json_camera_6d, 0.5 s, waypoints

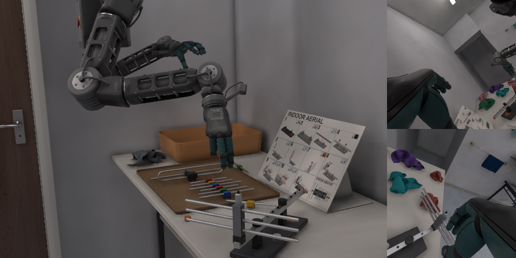R 83 80 1223, 11 95 28, -1 28 -96, 29, tips 15 25 124, 24 69 125, 7 69 126, -10 40 66. L -3 -272 1958, 45 79 -42, -39 59 70, 96, tips 15 12 123, 21 -106 124, 4 -106 125, -13 -107 122. Base. Camera 579, -4 -98 -20
{"right": {"position": [0.083, 0.080, 1.223], "rotation": [0.994, -0.099, -0.042, -0.012, 0.284, -0.959], "gripper": 0.029, "thumb": [0.015, 0.025, 0.124], "index": [0.024, 0.069, 0.125], "middle": [0.007, 0.069, 0.126], "ring": [-0.010, 0.040, 0.066]}, "left": {"position": [-0.003, -0.272, 1.958], "rotation": [-0.804, 0.151, -0.575, -0.392, 0.593, 0.703], "gripper": 0.096, "thumb": [0.015, 0.012, 0.123], "index": [0.021, -0.106, 0.124], "middle": [0.004, -0.106, 0.125], "ring": [-0.013, -0.107, 0.122]}, "base": [0.000, 0.000, 0.000]}

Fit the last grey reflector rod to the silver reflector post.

{"right": {"position": [0.059, 0.060, 1.372], "rotation": [0.726, -0.249, 0.641, 0.682, 0.139, -0.718], "gripper": 0.029, "thumb": [0.015, 0.024, 0.124], "index": [0.024, 0.068, 0.125], "middle": [0.007, 0.069, 0.126], "ring": [-0.010, 0.041, 0.066]}, "left": {"position": [-0.003, -0.272, 1.958], "rotation": [-0.804, 0.151, -0.576, -0.392, 0.593, 0.703], "gripper": 0.096, "thumb": [0.015, 0.012, 0.123], "index": [0.021, -0.106, 0.124], "middle": [0.004, -0.106, 0.125], "ring": [-0.013, -0.107, 0.122]}, "base": [0.000, 0.000, 0.000]}
